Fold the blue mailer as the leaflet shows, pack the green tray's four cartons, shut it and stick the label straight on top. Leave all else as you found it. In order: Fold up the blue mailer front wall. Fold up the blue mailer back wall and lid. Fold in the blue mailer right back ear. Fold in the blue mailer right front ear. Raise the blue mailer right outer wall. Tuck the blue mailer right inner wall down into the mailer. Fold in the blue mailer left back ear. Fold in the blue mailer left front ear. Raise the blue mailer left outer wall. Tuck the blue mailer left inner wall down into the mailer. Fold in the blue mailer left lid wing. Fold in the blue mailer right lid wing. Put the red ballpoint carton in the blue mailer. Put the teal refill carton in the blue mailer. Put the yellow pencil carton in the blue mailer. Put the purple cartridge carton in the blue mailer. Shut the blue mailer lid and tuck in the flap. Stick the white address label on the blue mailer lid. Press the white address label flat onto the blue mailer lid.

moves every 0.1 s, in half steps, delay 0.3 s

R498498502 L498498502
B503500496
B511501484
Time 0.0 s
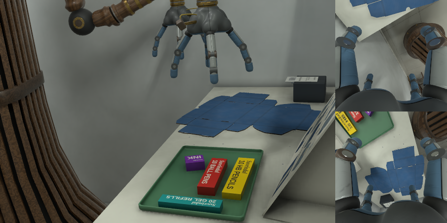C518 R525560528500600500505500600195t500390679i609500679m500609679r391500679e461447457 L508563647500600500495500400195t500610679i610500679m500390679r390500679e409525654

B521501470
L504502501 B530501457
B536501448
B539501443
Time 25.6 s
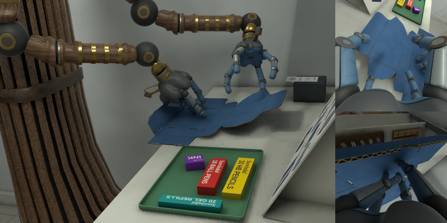C518 R514608579552582523575443533000t500528661i532506689m499536690r471505689e380525536 L562585582482564425440433456152t500585679i584500679m501414679r415500679e472521637

Ri501490501r494486501 L429482530495518468500m498506500
L429492531496522466500m497506500
Ri502490501r495486502 L429500531496522464500m497506501
L431508533498524464500
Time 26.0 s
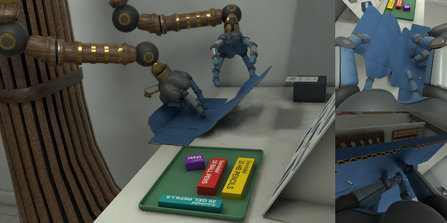C518 R514608580552582524575443533000t500528661i530506689m499536690r466504687e380525536 L550576587489564424422447466152t500585679i584500679m501413679r415500679e453526641

Ri503490500r495485502 L431516535500526462500
Rr494485502 L435522537500526460500
R492520501498502504500i503490500r495485502 L437526537500526460500
Ri504490500r496485502 L439528536501526456500
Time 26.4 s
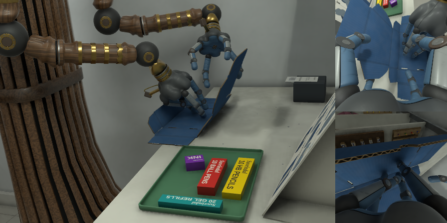C518 R514608579552582524575443533000t500528661i530506690m499536690r468504688e380525536 L535576594495565424406471481150t500585679i584500679m500415679r415500679e435526645

R494522499i506491500r496485502 L443526536501526452500
R494522499i506491500r496485501 L445526534501524450500
Ri507492500r492485502 L449524531503522449500
Ri507492500 L460518524502518460500
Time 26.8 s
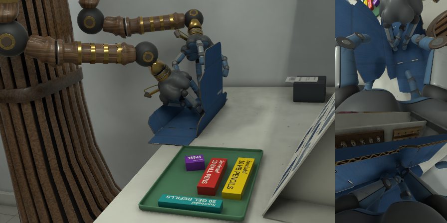C518 R514608579553582522575442533000t500528661i529504689m499536690r469504689e380525536 L522581603502566425400504501150t500585679i584500679m500415679r415500679e417524649

Ri508492500r491485502 L474510517501512472500m502503500
R494522499r493485501 L487506509501506486500
Ri509492499r496485500 Lm503504500
Ri507492499r491485501
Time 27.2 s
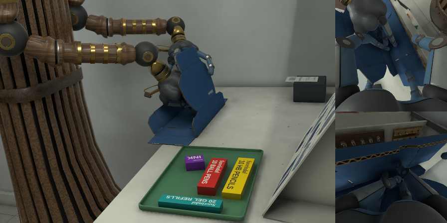C518 R514608579554582522574442533000t500528661i529504689m499536690r470504689e380525536 L512586609513565425410539518149t500585679i584500679m497417679r415500679e402519653

Ri512493502r489485501 L500500498500500500500m504506500
Ri506493502
Ri505493502r487485501 Li501500500m504506500
Ri505493502r486485501 L502516498
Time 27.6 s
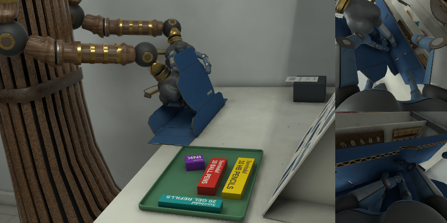C518 R514608579554581522574442533000t500528661i532504687m499536690r471504689e379525536 L510587611515564424413544521152t500585679i584500679m498414679r415500679e399518653

Ri513493503r486485501 L508538495m504507500
Ri505493503r486485501 L519538488501504508500m502507501
Ri512493504r485485500 L534522480504506516500m500509501
Ri505493503 L540510478508508519500m499509501
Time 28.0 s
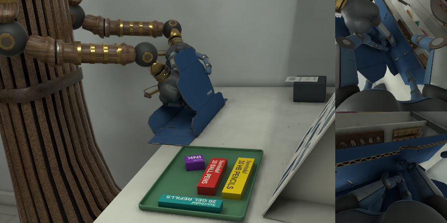C518 R514608580554581522574442533000t500528661i532504687m499536690r471504689e379525536 L511589611515564424413545521152t500585679i585500679m502413678r415500679e400519653

Ri506494502r485485500 L538504476510508521500m498506501
Ri505494502r489485500 L532506479508510523500
Rr489485501 L526510481508510523500m498502501
Ri507494502 L519514486506510523500m498501500
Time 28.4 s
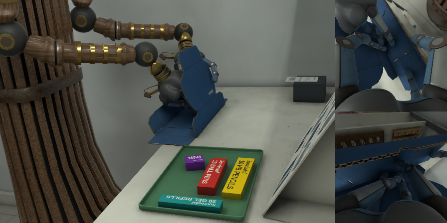C518 R514608579553581523574442533000t500528661i531505689m499536690r467504688e379525536 L517594607505567426410535526148t500586679i585500679m503418679r415500679e411522652

L509518489505508526500
Rr491485502 L503522490502508524500t500498500m498500500r497500500
L499524490500508522500t500497500m499500500r492502500
R490502497i509494501r492485503 L497520490500504516500m499500500r487503501
